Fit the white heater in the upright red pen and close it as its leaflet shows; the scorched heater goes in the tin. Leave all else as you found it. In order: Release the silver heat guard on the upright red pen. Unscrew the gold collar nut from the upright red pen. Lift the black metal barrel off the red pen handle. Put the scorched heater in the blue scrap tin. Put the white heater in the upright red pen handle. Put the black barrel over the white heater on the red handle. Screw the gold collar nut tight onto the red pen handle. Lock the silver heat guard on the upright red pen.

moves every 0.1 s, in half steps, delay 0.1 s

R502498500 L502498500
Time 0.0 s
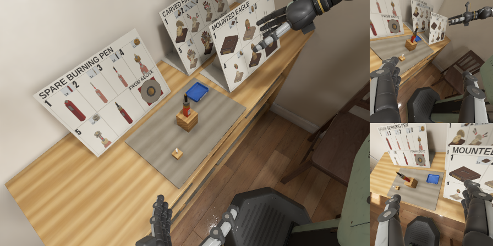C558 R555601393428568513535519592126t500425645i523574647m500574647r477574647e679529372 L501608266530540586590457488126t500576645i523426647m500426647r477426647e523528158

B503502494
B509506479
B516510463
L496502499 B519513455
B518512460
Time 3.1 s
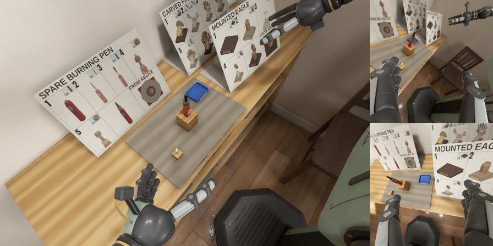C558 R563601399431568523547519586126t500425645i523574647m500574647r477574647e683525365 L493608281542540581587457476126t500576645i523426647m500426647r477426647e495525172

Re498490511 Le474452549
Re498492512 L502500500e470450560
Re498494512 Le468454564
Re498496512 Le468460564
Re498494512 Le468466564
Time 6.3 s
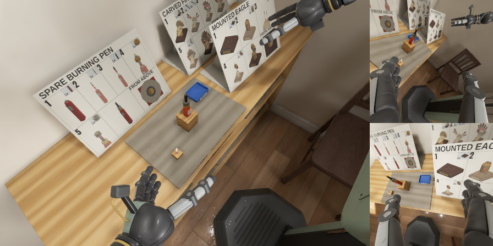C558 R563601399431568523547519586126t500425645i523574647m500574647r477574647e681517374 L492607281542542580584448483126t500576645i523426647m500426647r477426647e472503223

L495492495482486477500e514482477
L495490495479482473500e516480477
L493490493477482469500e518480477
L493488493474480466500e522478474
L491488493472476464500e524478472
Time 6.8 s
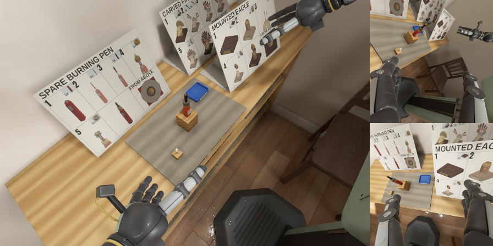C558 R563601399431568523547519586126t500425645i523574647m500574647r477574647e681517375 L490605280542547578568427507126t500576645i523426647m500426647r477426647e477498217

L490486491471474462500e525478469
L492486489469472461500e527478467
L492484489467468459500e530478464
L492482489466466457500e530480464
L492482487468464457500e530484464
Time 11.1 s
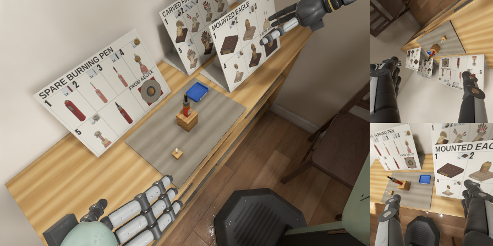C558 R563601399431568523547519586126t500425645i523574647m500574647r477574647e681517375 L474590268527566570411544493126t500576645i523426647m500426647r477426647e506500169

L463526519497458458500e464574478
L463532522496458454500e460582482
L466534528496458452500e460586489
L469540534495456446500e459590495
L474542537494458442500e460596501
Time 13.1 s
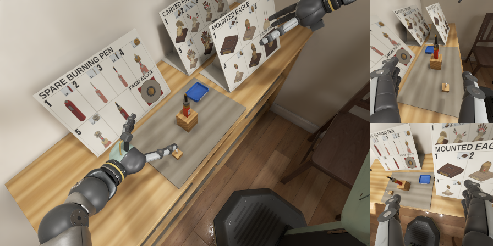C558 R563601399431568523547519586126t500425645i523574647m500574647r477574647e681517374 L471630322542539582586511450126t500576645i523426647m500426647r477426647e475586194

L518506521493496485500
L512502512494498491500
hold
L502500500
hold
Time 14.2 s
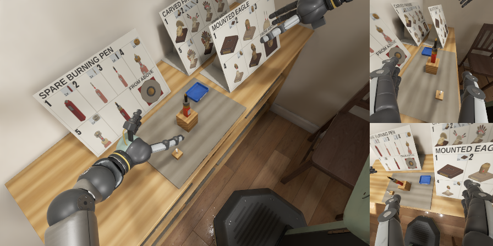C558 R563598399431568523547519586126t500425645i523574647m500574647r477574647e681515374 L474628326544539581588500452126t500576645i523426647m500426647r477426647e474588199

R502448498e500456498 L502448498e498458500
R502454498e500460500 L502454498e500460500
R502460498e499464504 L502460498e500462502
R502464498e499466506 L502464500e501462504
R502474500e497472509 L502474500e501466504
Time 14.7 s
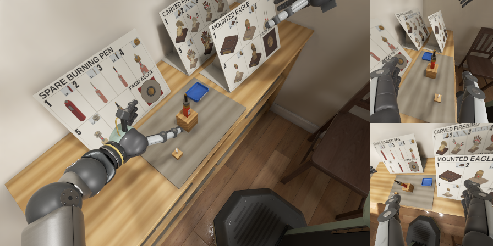C558 R563586399431568523547519586126t500425645i523574647m500574647r477574647e681503374 L474616326544539581588500452126t500576645i523426647m500426647r477426647e474576199

R502488500
R502498498
hold
hold
hold
Li500499500r500499500
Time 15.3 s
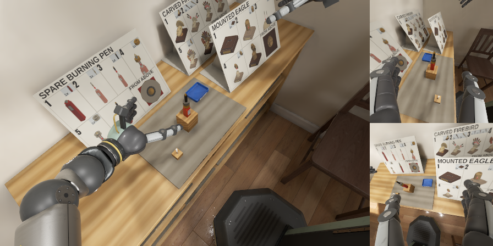C558 R563584399431568523547519586126t500425645i523574647m500574647r477574647e681500374 L474614326544539580588500452126t500576645i523426647m500426647r477426647e474572200

Li500494497r500494497
Li500484492r500484492
Li500480489r500480489
Lr500482489
Li500487491r500487491
Li500490492r500490492
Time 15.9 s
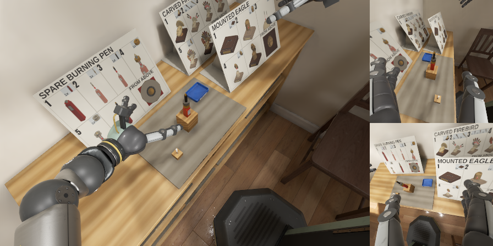C558 R563584399431568523547519586126t500425645i523574647m500574647r477574647e681499374 L474614326544539580588500452126t500576645i523406636m500426647r477405636e474572200

hold
hold
R502498498469530511500t500502500i500498500m500498500r500498500 L505526503504500497500t500497500m500503500
R502498498437562521500t500506500i500494500m500494500r500494500 L510554512507500495500t500494500m500506500
R502498500425574525500t500509500i500491500m500491500r500491500 L518566525511504494500t500491500m500509500
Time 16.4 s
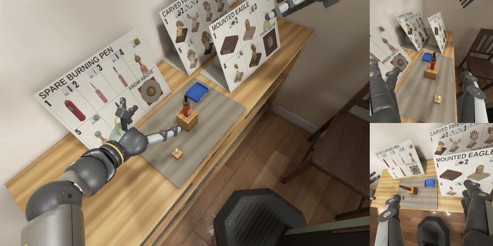C558 R563584399430568523558535573126t500426645i523572647m500572647r477572647e681500374 L475618327545537581587500452126t500574645i523398629m500428647r477397629e475573200

R500498500425576525500t500510500i500490500m500490500r500490500 L526568536515506491500t500490500m500510500
R500498498425576525500t500510500i500490500m500490500r500490500 L532556545518506489500t500490500m500510500
R502498498423576525500t500508500i500489500m500489500r500489500 L537546549520506488500t500492500m500511500
R504498497425574525500t500507499i500489499m500489499r500489499 L534534545518506489500t500493500m500511500
R504498497425576525500t500506499i500489499m500489499r500489499 L531528539516506489500t500494500m500511500
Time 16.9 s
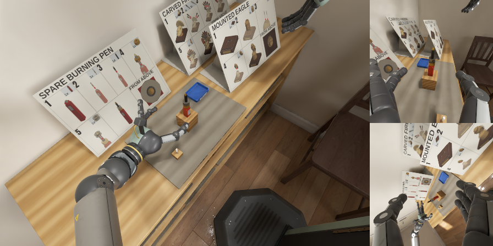C558 R563584399430568523565573481100t500439646i523557647m500557647r477557647e682501374 L482634339553519583584499446100t500561646i523398629m500443647r477397629e479586214

R502498498425576525500t500506500i500489500m500489500r500489500 L524520532513504492500t500494499m500511500
R499498496425576525500t500507499i500489500m500489500r500489500 L518516525509504494500t500493499m500511500
R501498496425574525500t500508499i500489500m500489500r500489500 L512510512506502497500t500492499m500511500
R502498498425574525500t500510500i500495500m500495500r500495500 Lt500492500m500511500
R501498496423576525500t500510500i500495500m500495500r500495500 L502498498t500491500m500505500
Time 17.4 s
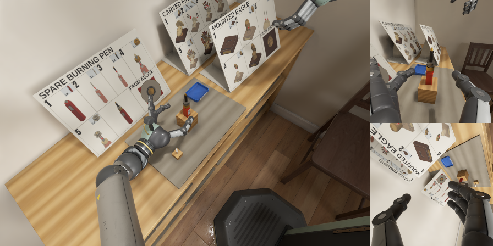C558 R563584400430568523508539408075t500448645i523541646m500541646r477541646e683503374 L487638346556508582582499443075t500552645i523398629m500459647r477397629e482591227

R501498496423576525500t500510500i500496500m500496500r500496500 Lt500491500m500505500
R502498498425574525500t500510500 Lt500491500
R500498498423576525500t500502500i500497500m500497500r500497500 Lt500491500
R500498498423576523500t500511499i500492499m500492499r500492499 Lt500500499m500502500
R502498498425574523500t500502500i500499500m500499500r500499500 Lt500493499i500502502m500513497r500502502
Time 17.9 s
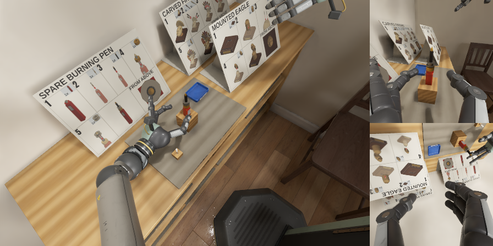C558 R563584399431568523442466426060t500459645i523536646m500536646r477536646e683504374 L487638346556509582583499444058t500541645i523398629m500465647r477397629e482591227

R502498498425576525500t500504500i500499500m500499500r500499500 Lt500499500i500500499m500501500r500501500
R501498496425576525500t500500501i500503501m500503501r500503501 Lt500495500m500498500
R501498496423576525500 Lr500500499
R497500494429572522500 Lt500498500i500496497r500496496
R481510485447548513500 Li500496496r500496496
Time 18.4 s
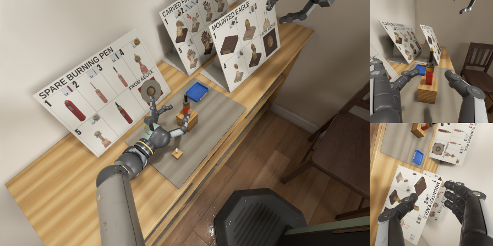C558 R563584399431569523434427517055t500463645i523535647m500535647r477535647e684505375 L487638346556509582583500444052t500537645i523401632m500467646r477402633e482591227

R461522472464522504500
R447530462469512499500 Li500499499
R440532457467512497500
R438534458467512497500
R440532457467512497500 Lr500496496
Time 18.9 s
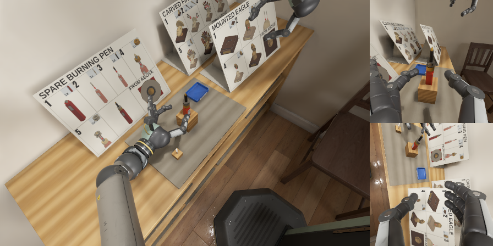C558 R551591391433573511443439556055t500463646i523535647m500535647r477535647e675527388 L487638346556509582583499444053t500537645i523397629m500466646r477402633e482591227

R440532455467512497500
R439532453467512497500
R439534451467512497500
R440532455467512497500 Lr500496496
R440532455467512497500
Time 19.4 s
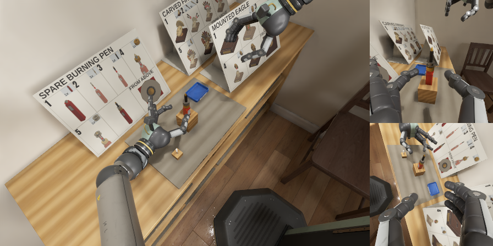C558 R534601379435576495450463578055t500463646i523535647m500535647r477535647e654560395 L487638346556509582583499444053t500537645i523397629m500466646r477402633e482591226

R440534455467512497500
R437536454467512495500 Lr500494494
R436536456470510493500
R436534460485502482500e394520500
R439530464500492474500e370484512 Lr500496496
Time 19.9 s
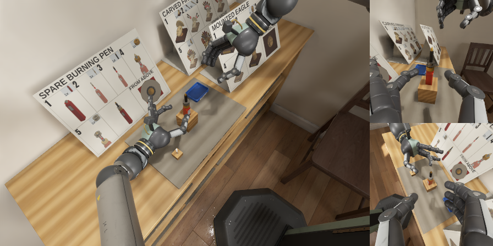C558 R516612367438575478458491590055t500463646i523535647m500535647r477535647e633575394 L487638346556509582583500444053t500537645i523397629m500466646r477401632e482591226

R449522474511486470500e371454518
R462516482515484471500e383440514
R471510487518482473500e390432509
R478508490520482472500e396430499
R478506492520482474500e399430489 Lr500496496
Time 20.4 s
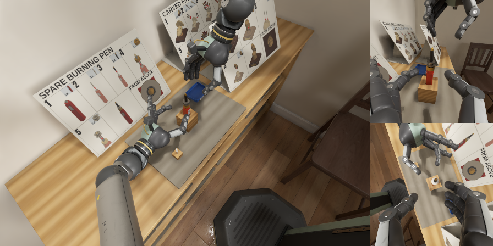C558 R504618361464591480443495582055t500463646i523535647m500535647r477535647e601564397 L487638346556508582583499444053t500537645i523397629m500466646r477402633e482591226

R478506492520482474500e401426480
R478510492518482475500e404432470
R478508490518484475500e404436458
R480506491517486479500e413442454 Lr500496496
R485504492515488481500e431446455
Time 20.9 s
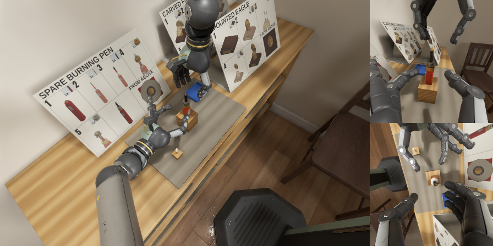C558 R498621359489599492429498571055t500463646i523535647m500535647r477535647e575545391 L487638346556508582583499444053t500537645i523397629m500466646r477402633e482591226

R489504496512490486500e444460459
R491502497508492488500e457474463
R498500498505494493500 Lr500496496
hold
R504498499
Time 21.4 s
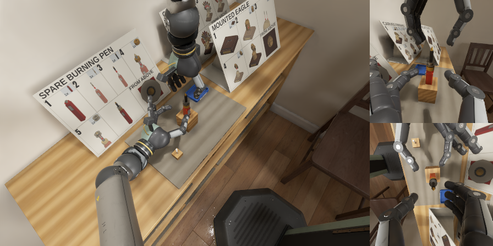C558 R495622358501600500424501565055t500463646i523535647m500535647r477535647e562535381 L487638345556508582583499444053t500537645i523397629m500466646r477402633e482591226

hold
Lr500496496
hold
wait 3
R506498499 L504498501r500496496
hold
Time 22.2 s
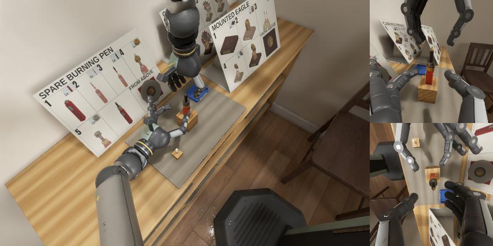C558 R495622358501600500424500565055t500463646i523535647m500535647r477535647e562535381 L487638346556508582583499444053t500537645i523397629m500466646r477403634e482591226

hold
hold
R498520498t500504500i500496500m500496500r500496500e492502491 L510524510t500497500m500503500r500494495
R493542495t500506500i500495500m500495500r500495500e487500484 L518552523t500495500m500505500
R493552497i500495500m500495500r500495500e485504482 L524558532
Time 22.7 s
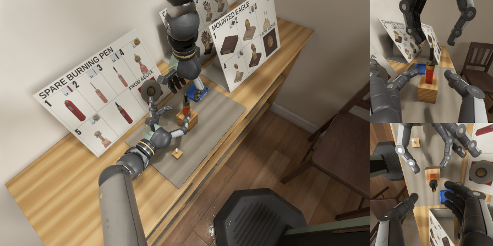C558 R495625357501600500424500565053t500464646i523534647m500534647r477534647e561535381 L488642347556508582582499443051t500536645i523397629m500467646r477401633e482592228

R498552502t500506500i500494500m500494500r500494500e487506486 L527548538t500495500m500505500
R504544499t500503499i500498499m500498499r500498499 L529532538t500495500m500505500r500499499
R506534499t500511497i500494499m500494499r500494499 L528514534t500495500
R504520499t500503500i500497500m500497500r500497500 L517504519i500501501m500505499
Rt500507498i500496499m500496499r500496499 Lt500490498i500505504m500515496r500503502
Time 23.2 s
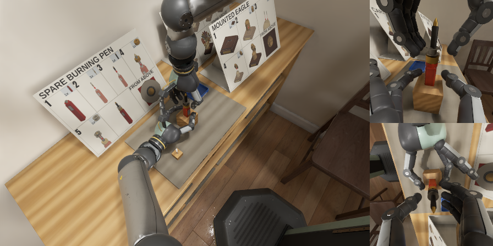C558 R494638357501600500424501565037t500472644i523527646m500527646r477527646e559538378 L494652357557508582582499443037t500529645i523397629m500474646r477397629e487595243

Rt500498500i500500501m500500501r500500501 Lt500499500i500500499m500501500r500500499
Rt500501500i500499500m500499500r500499500 Lt500499500i500499499m500498501r500499499
Rt500503501i500496501m500496501r500496501 Lt500499501m500495502
Rt500507501i500492500m500492500r500492500 Lt500494501m500498501
Rt500510501i500489500m500489500r500489500 Lt500491500
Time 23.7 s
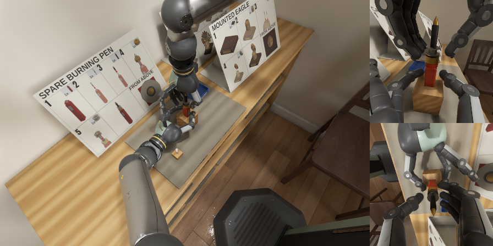C558 R494638357501600500424500565031t500475645i523524647m500524647r477524647e559539378 L494652357556508582583499444031t500525645i523397629m500476646r477397628e487595243

Rt500511501i500489500m500489500r500489500 Lt500498499m500504499r500501501
Rt500505498i500497499m500497499r500497499 Lt500492497i500504503m500517495r500504504
Rt500510495i500496498m500494497r500496498 Lt500498500i500500501m500503500r500501500
Rt500517490i500494496m500489495r500494496 Lt500497501m500502501
Rt500518490i500493496m500488495r500493496 Lt500496499i500499500m500507498r500500499
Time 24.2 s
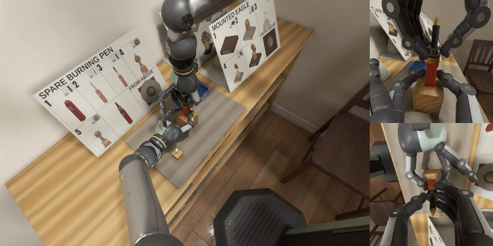C558 R494638357500600500424500565018t500484644i523514646m500519647r477514646e559539378 L494652357556508582583499444019t500519644i523399630m500481646r477399631e487595243

Rt500518491i500492497m500483494r500492497 Lt500488495i500504504m500522491r500501501
Rt500516493m500482494 Lt500481490i500506505m500533482r500503503
L504498499i500506505m500532483r500505504
Lt500480491i500506505m500533483r500506505
Rm500481494 Li500507505r500506504
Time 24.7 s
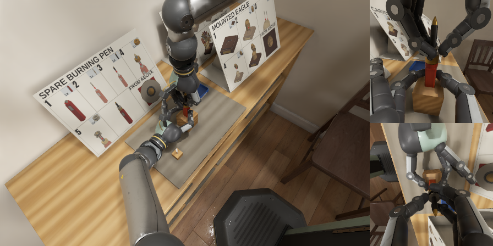C558 R494638357500600500424500565016t500487643i523505642m500520647r477505642e559539378 L494652357556508582583499444015t500516643i523404635m500483645r477405636e487595243

Lr500505503
Li500505504
Li500506503r500499499
hold
hold
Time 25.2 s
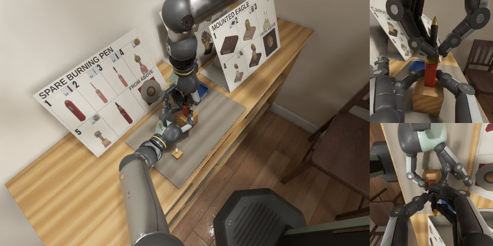C558 R494638357500600500424500565015t500487643i523505642m500520647r477505642e559539378 L494652357556508582583499444015t500516643i523413641m500483645r477415643e487595243

R504496499 Li500505503r500496497
R504492499 Li500507503
R502490500
R502488500t500516493i500499501m500479493r500499501
R502486500
R502486502
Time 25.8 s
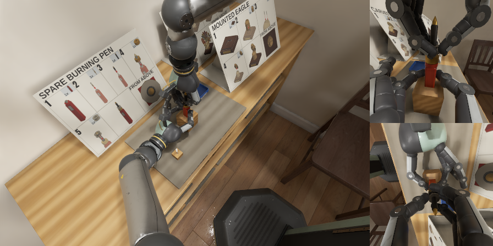C558 R494637357500600500424500565015t500487643i523505642m500520647r477505642e559538378 L494652357556508582583500444015t500516644i523422645m500483645r477416643e487595243

R502488500t500516493i500498500m500478492r500498500
R504490499
hold
Rt500514494m500481494
Rt500513494i500501500m500482493r500501500
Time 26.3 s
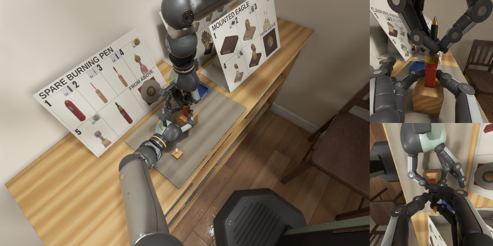C558 R494636357500600500424500565015t500488644i523503643m500520648r477503643e559537378 L494651357556508582583500444015t500516644i523422645m500483646r477416643e487595243

Rt500511495i500502501m500483494r500502501
Rt500510496i500503501r500503501
Rt500509496m500484494
Rt500508497i500502501m500484495r500502501
R502498500
R502502500t500506497m500488496
R504506499t500503499m500496499
R504506499t500500499i500500499m500501500r500500499
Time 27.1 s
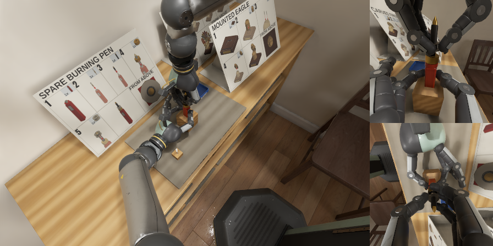C558 R494636357500600500424500565015t500486645i523506644m500519648r477506644e559538378 L494652357556508582583499444015t500516644i523422645m500483646r477416643e487595243

Rm500502500
R504504499t500500499i500501500m500502500r500501500
Rt500500499i500502500r500502500
R504504499t500498500i500504501m500503500r500504501
R502512502t500493500i500510501m500506499r500510501
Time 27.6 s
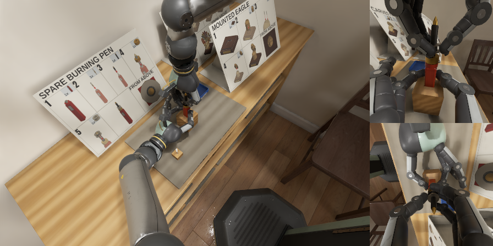C558 R494637357500600500424500565020t500485644i523506644m500522648r477506644e559538378 L494652357556508582583499444015t500516644i523422645m500483646r477416643e487595243

R500518502t500496501i500507502m500502500r500507502
R500516500t500494501i500509502m500502500r500509502
R502510500t500501500i500502502m500497499r500502502
R502504500t500505500i500499501m500493499r500499501
R502500500500498500500t500505500m500492499
